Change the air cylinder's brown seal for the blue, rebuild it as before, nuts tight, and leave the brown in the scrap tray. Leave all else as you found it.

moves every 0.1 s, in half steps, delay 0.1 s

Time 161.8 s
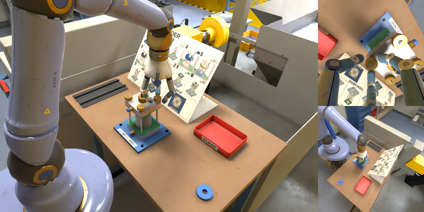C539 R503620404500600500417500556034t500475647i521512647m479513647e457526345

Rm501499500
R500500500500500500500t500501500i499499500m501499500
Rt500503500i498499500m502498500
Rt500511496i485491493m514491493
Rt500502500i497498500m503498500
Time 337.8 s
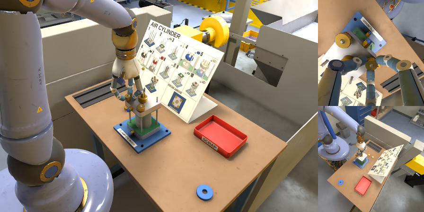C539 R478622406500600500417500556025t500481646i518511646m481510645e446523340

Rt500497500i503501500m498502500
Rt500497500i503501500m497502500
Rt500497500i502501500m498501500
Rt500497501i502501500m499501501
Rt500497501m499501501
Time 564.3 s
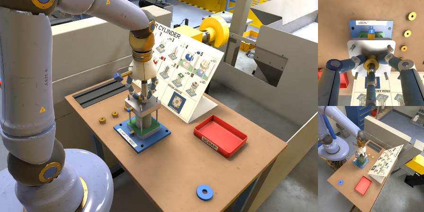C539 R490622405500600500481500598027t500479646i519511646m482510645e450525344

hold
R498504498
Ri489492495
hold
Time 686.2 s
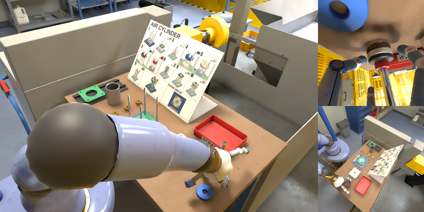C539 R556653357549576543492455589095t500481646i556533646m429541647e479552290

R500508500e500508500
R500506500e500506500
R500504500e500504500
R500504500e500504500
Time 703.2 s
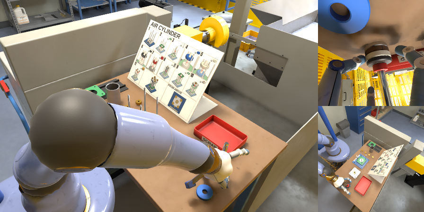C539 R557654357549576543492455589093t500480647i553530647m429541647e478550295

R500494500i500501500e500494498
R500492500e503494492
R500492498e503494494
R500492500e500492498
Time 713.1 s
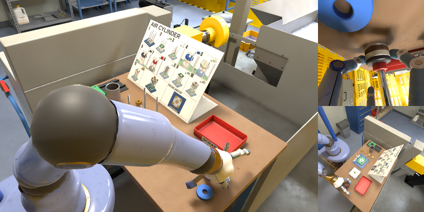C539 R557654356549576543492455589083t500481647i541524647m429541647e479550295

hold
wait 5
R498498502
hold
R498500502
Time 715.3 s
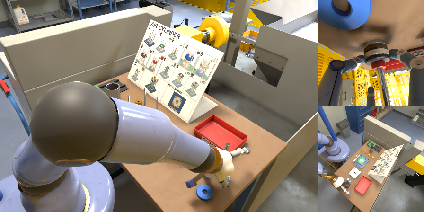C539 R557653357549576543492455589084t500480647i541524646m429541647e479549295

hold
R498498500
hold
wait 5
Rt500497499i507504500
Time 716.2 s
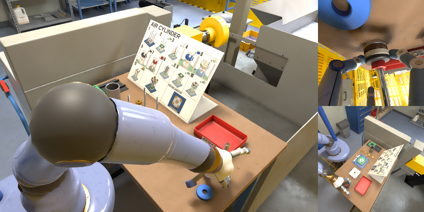C539 R557653357550576543492455589084t500480647i541524646m429541647e479549295

hold
Rt500497499i507504500
Rt500495500i503502500
Rt500498500
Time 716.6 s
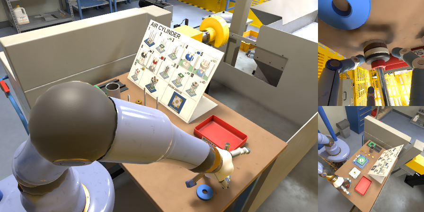C539 R557653357549576543492455589092t500475646i548528647m429541647e479548295

Ri499500500
Rt500501500
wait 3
R500498500
R500496500
R500494500e502494500
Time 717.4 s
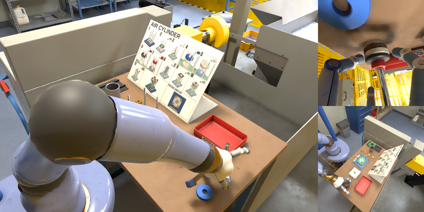C539 R557652357550576543492455589092t500475646i547528647m429541647e478548296

R500492502e502494496
R500492500e502494496
R500492500e500492500
R500490500e500490500
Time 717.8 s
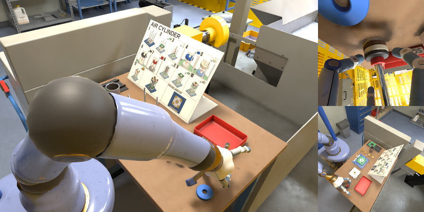C539 R557650357549576543492455589092t500475646i547528647m429541647e479546295

R500490500e500492500
R500492500e500492500
R500494500e500494500
R500494500e500494500
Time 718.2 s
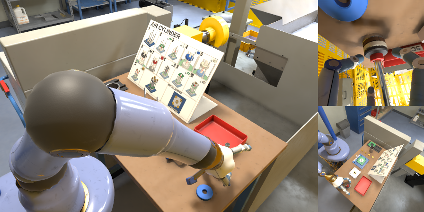C539 R557649357549576543492455589092t500475646i547528647m429541647e479545295

R500496500e500496500
R500498500e500498500
hold
hold
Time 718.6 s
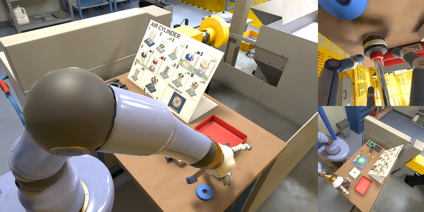C539 R557648357549576543492455589092t500475646i547528647m429541647e479544295

Rt500503501i494496500
hold
Rt500503501
Rt500504501
Rt500505500i499499500
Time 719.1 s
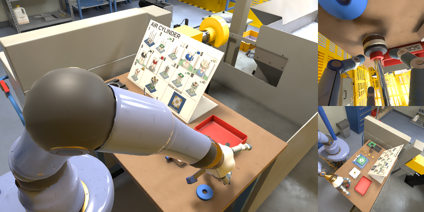C539 R557648357549576543492455589085t500478648i542524647m429541647e479544295

Rt500506499
Rt500506499
Rt500504499
hold
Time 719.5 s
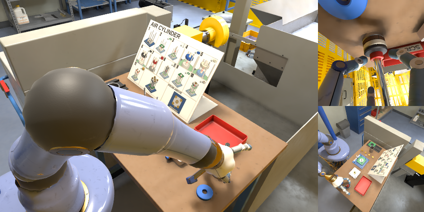C539 R557648357549576543492455589080t500485647i541524647m429541647e479544295

hold
R496500500
R494500501
R494500501
R496500502
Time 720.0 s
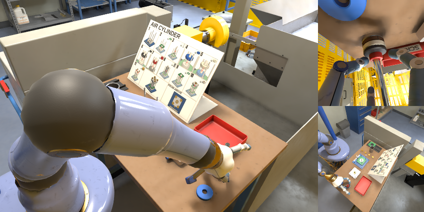C539 R556648357550576543492455589079t500486647i541524647m429541647e478544294

hold
R498500500
hold
hold
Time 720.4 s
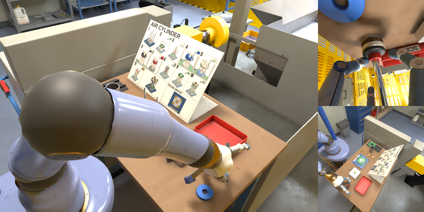C539 R555648357549576543492455589079t500486647i541524647m429541647e478545294

Ri495497500
hold
Ri495497500
Ri496498500
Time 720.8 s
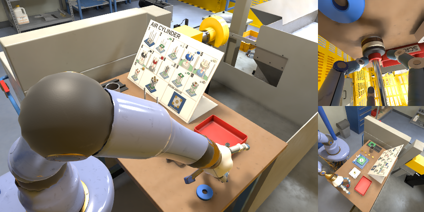C539 R555648357549576543492455589076t500486647i537521647m429541647e478545294

Ri496498500
Rt500501500i496498500
Ri496498500
Ri496498500
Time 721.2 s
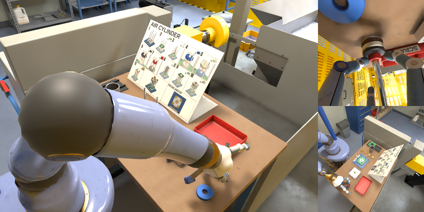C539 R555648357549576543492455589073t500487647i532519647m429541647e478545294

Ri496498500
Rt500499500i496497500
Ri496498500
hold
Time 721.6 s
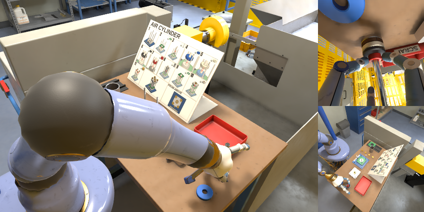C539 R555648357549576543492455589069t500486647i527516647m429541647e478545294

hold
Ri498498500
Rt500501500i497498499
Ri496497499
Ri495497499
hold
Rt500501499
Rt500502499i495497498
Ri496498498
Rt500502499i497498499
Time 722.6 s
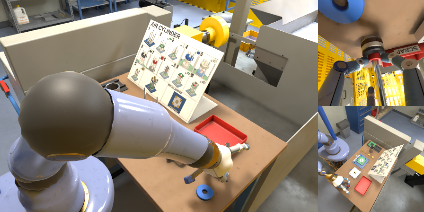C539 R555648357549576543492455589068t500487646i526515647m429541647e478545294

Ri498498499
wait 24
R500498500
R500496500
R500494500
R500494500e502494500
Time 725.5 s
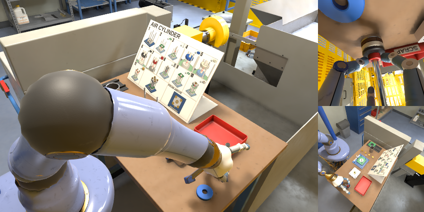C539 R555648357549576543492455589068t500487646i527515647m429541647e478544295

Re504496496
R500498500t500500501i499500500
Rt500499501i500501500
Rt500498501
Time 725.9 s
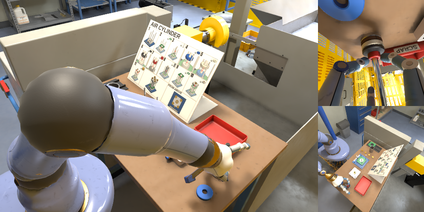C539 R555647357549576543492455589068t500487647i526515647m429541647e478543294

hold
hold
Rt500500499
Rt500501499i500499500
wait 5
Ri504503500
hold
Ri504502500
hold
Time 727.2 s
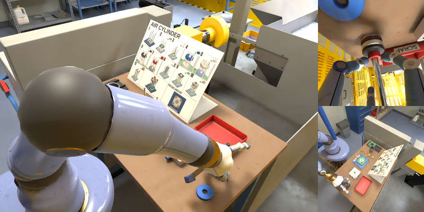C539 R555647357549576543492455589071t500486646i530517647m429541647e478543294

hold
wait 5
R500502500
R500504500
R500506500e500506502
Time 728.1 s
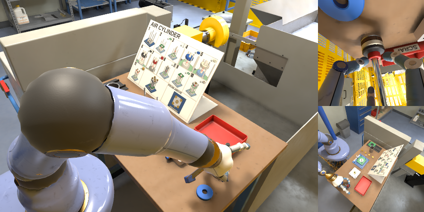C539 R555648357549576543492455589072t500486646i531518647m429541647e479544294

Rt500501501e498506504
R500502502
hold
hold
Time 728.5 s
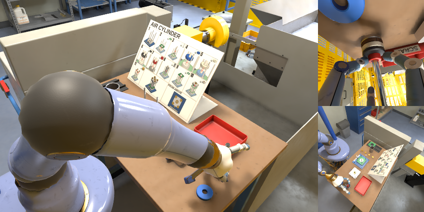C539 R555648357550576543492455589071t500487647i531518647m429541647e478545294

Rt500500499
hold
Rt500499498
hold
Rt500500499
Rt500501500
Rt500502501
Rt500503502
Rt500505501
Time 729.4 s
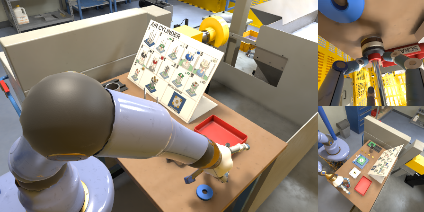C539 R555648357549576543492455589071t500486647i531518647m429541647e478545294

Rt500503501
hold
Rt500499499
Rt500497497i493496501
Rt500495496i494496502
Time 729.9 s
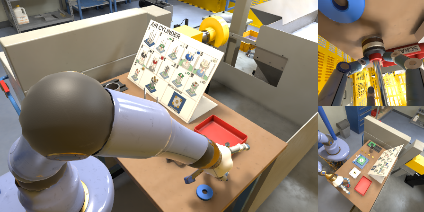C539 R555648357549576543492455589070t500488648i531518647m429541647e478545294

Rt500495496i494496502
Rt500498499i494496502
Rt500501502i492494500
Rt500503503
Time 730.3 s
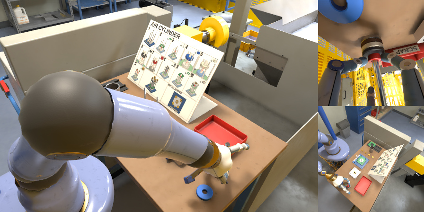C539 R555648357549576543492455589069t500483644i524515649m429541647e478544294

Rt500503502
Rt500505502i496496499
Rt500507501
Rt500507500
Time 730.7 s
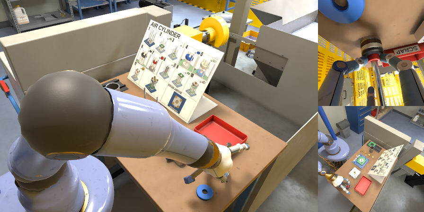C539 R555648357550576543492455589067t500486648i523515650m429541647e478544294

Rt500506498
R500502502t500504496
hold
hold
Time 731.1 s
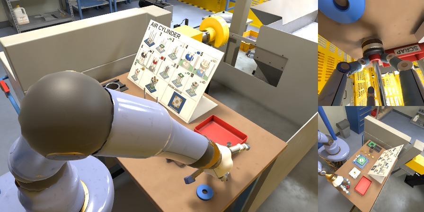C539 R555648357549576543492455589066t500488647i523516650m429541647e478545294

hold
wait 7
R500498500
hold
R500496500t500498500
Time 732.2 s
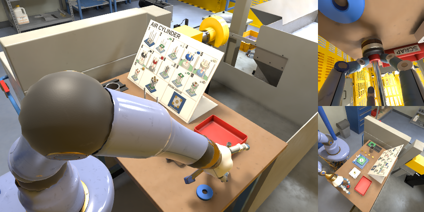C539 R555648357549576543492455589066t500488647i523516650m429541647e478544294

Rt500497500
hold
Rt500500499
Rt500503499i494496499
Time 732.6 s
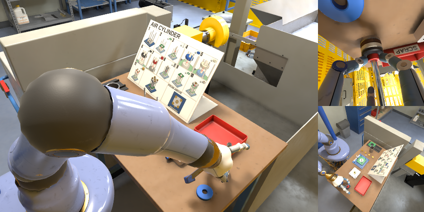C539 R555648357549576543492455589067t500484647i523513651m429541647e478544295

Rt500505498
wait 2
Rt500502500
Rt500503500
Rt500505500
Rt500506499
Rt500507498
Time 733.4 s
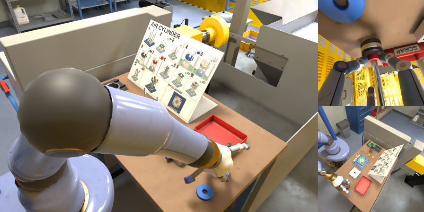C539 R555648357549576543492455589066t500486648i523514651m429541647e478544295

Rt500507496
hold
hold
hold
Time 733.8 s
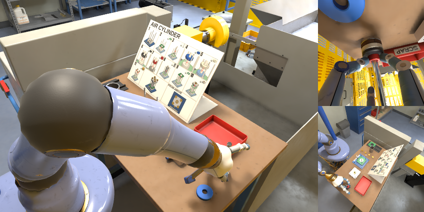C539 R555648357549576543492455589065t500487647i523515651m429541647e478544295

hold
R500498500
R500496500e502498496
Re502496496
R500496500
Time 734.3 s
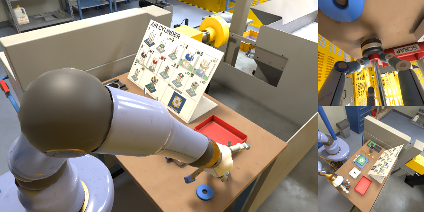C539 R556648357549576543492455589065t500488646i524514651m429541647e478544294

hold
hold
Rt500494502
Rt500491503
Rt500488504
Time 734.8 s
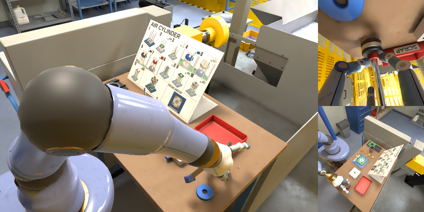C539 R555647357549576543492455589065t500487646i523513651m429541647e478543295

Rt500489504
Rt500498501i495496499
Rt500506498i495496499
Rt500513496i495496500
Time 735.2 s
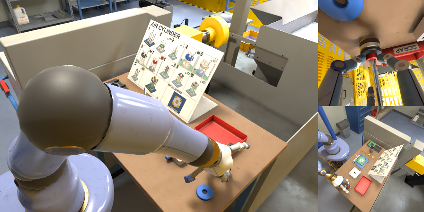C539 R555647357549576543492455589067t500481649i520511651m429541647e478543295

Rt500511496i495496499
Rt500513495
Rt500513493
Rt500513493
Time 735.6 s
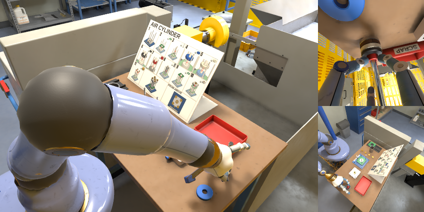C539 R555647357549576543492455589063t500488646i520514652m429541647e478543295

Rt500510494
Rt500503498
Rt500493503i495495499
Rt500488506i496496499
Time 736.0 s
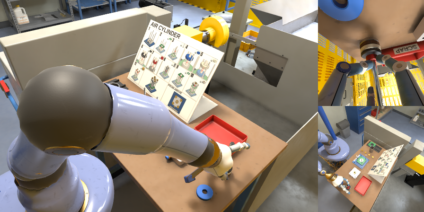C539 R555647357549576543492455589055t500495642i517510651m429541647e478543295

Rt500486506i495496499
Rt500482508
Rt500482506i508505501
Rt500484504i507504500
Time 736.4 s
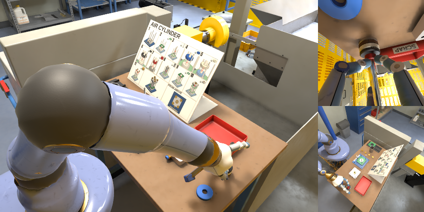C539 R555647357550575543492455589057t500490644i515508651m429541647e478543295

Rt500487502i507504500
Rt500487502i509506501
Rt500490502i511506501
Rt500495502i511507501
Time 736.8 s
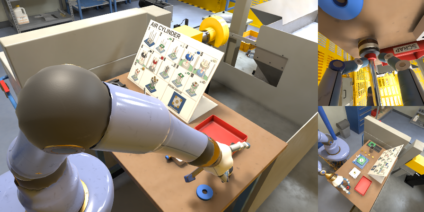C539 R555647357549576543492455589073t500479645i527515652m429541647e478543295

Rt500507499i510506500
Rt500510498
Ri504502500
Rt500504499
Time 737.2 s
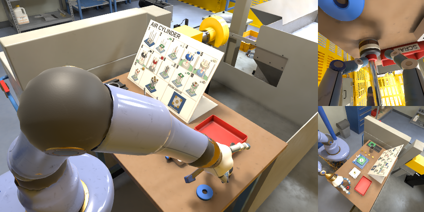C539 R555647357549576543492455589075t500487643i536521652m429541647e478543295

Rt500503499
Rt500504499
Rt500505499
hold
hold
